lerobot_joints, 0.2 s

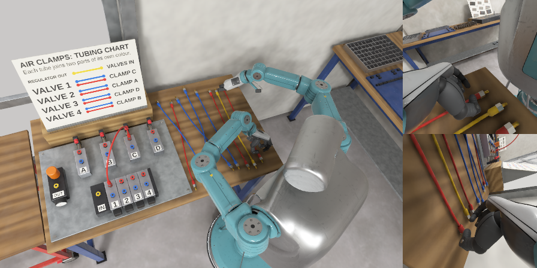R joints 83 53 -79 81 88 -41 -57, 656 -299 29, 46 -20 -87, 34 94 -3, 11, tips 17 28 107, 18 65 108, 6 43 74. L joints 80 -9 -85 75 109 -75 -25, 280 -156 27, -45 23 -86, 41 91 3, 11, tips 18 -28 106, 17 -65 108, 6 -43 74. Torso joints 236. Base. Camera 162 527 1125, 29 -42 -86, -68 -72 12
{"right_j1.pos": 83.0, "right_j2.pos": 52.8, "right_j3.pos": -78.7, "right_j4.pos": 80.7, "right_j5.pos": 88.4, "right_j6.pos": -41.3, "right_j7.pos": -57.4, "right_grip.pos": 11, "right_thumb_x.pos": 17.2, "right_thumb_y.pos": 28.1, "right_thumb_z.pos": 106.5, "right_index_x.pos": 17.7, "right_index_y.pos": 65.3, "right_index_z.pos": 107.9, "right_middle_x.pos": 6.2, "right_middle_y.pos": 43.0, "right_middle_z.pos": 73.7, "left_j1.pos": 79.7, "left_j2.pos": -9.4, "left_j3.pos": -85.1, "left_j4.pos": 75.0, "left_j5.pos": 109.2, "left_j6.pos": -75.1, "left_j7.pos": -25.2, "left_grip.pos": 11, "left_thumb_x.pos": 17.5, "left_thumb_y.pos": -28.5, "left_thumb_z.pos": 106.2, "left_index_x.pos": 17.4, "left_index_y.pos": -65.4, "left_index_z.pos": 108.1, "left_middle_x.pos": 6.3, "left_middle_y.pos": -43.2, "left_middle_z.pos": 73.9, "t1.pos": 236.4, "forward.pos": 0.0, "left.pos": 0.0, "turn_left.pos": 0.0}

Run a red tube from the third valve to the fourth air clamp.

{"right_j1.pos": 81.6, "right_j2.pos": 50.9, "right_j3.pos": -78.2, "right_j4.pos": 76.1, "right_j5.pos": 90.5, "right_j6.pos": -40.2, "right_j7.pos": -61.5, "right_grip.pos": 11, "right_thumb_x.pos": 17.1, "right_thumb_y.pos": 28.1, "right_thumb_z.pos": 106.5, "right_index_x.pos": 17.7, "right_index_y.pos": 65.2, "right_index_z.pos": 107.8, "right_middle_x.pos": 6.2, "right_middle_y.pos": 43.1, "right_middle_z.pos": 73.8, "left_j1.pos": 79.1, "left_j2.pos": -8.3, "left_j3.pos": -88.1, "left_j4.pos": 77.4, "left_j5.pos": 109.1, "left_j6.pos": -71.5, "left_j7.pos": -24.5, "left_grip.pos": 11, "left_thumb_x.pos": 17.0, "left_thumb_y.pos": -28.7, "left_thumb_z.pos": 106.8, "left_index_x.pos": 17.3, "left_index_y.pos": -65.3, "left_index_z.pos": 108.0, "left_middle_x.pos": 6.3, "left_middle_y.pos": -43.5, "left_middle_z.pos": 73.7, "t1.pos": 235.2, "forward.pos": 0.0, "left.pos": 0.0, "turn_left.pos": 0.0}
